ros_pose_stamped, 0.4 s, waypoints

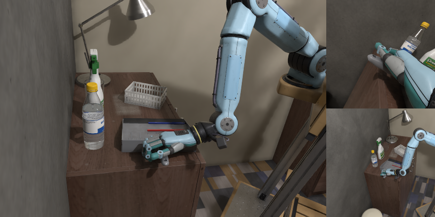R 516 586 7, 25 43 -87, 73 50 46, 0, tips 64 96 80, 23 81 105, 5 84 111, -13 78 106, -32 68 91. Camera 223 1135 532, 42 -78 -47, -86 -51 9
pose: {position: {x: 0.5159, y: 0.5860, z: 0.0072}, orientation: {x: 0.428, y: 0.866, z: 0.258, w: 0.017}}
gripper: {position: 0.0000}
thumb: {thumb_x: 0.0644, thumb_y: 0.0961, thumb_z: 0.0797}
index: {index_x: 0.0230, index_y: 0.0805, index_z: 0.1049}
middle: {middle_x: 0.0047, middle_y: 0.0838, middle_z: 0.1114}
ring: {ring_x: -0.0130, ring_y: 0.0782, ring_z: 0.1056}
little: {little_x: -0.0316, little_y: 0.0683, little_z: 0.0909}

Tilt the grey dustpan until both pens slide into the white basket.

pose: {position: {x: 0.5089, y: 0.5799, z: 0.0044}, orientation: {x: 0.427, y: 0.866, z: 0.258, w: 0.017}}
thumb: {thumb_x: 0.0646, thumb_y: 0.0958, thumb_z: 0.0799}
index: {index_x: 0.0227, index_y: 0.0802, index_z: 0.1053}
middle: {middle_x: 0.0047, middle_y: 0.0837, middle_z: 0.1115}
ring: {ring_x: -0.0130, ring_y: 0.0784, ring_z: 0.1056}
little: {little_x: -0.0317, little_y: 0.0681, little_z: 0.0912}
